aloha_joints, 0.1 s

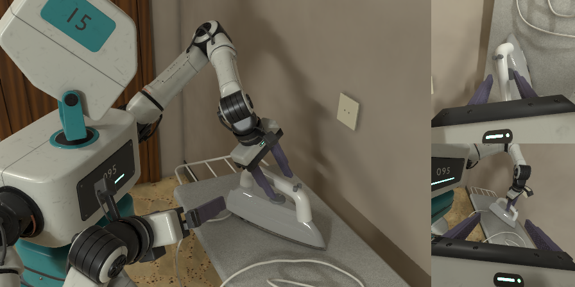R joints 51 38 -9 122 -69 84 -40, 364 -69 1132, 5 93 -36, 90 11 42, 128. L joints -35 138 52 120 -82 84 40, 450 275 1006, 35 33 -88, -34 -83 -44, 60. Torso joints 281. Camera 684 -701 1669, -34 81 -49, 92 39 0
[-0.617, 2.407, 0.905, 2.093, -1.440, 1.465, 0.693, 0.47, 0.894, 0.655, -0.151, 2.130, -1.200, 1.473, -0.707, 1.00, 0.281]

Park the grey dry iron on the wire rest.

[-0.630, 2.399, 0.902, 2.098, -1.458, 1.459, 0.697, 0.44, 0.894, 0.655, -0.151, 2.130, -1.200, 1.473, -0.707, 1.00, 0.281]
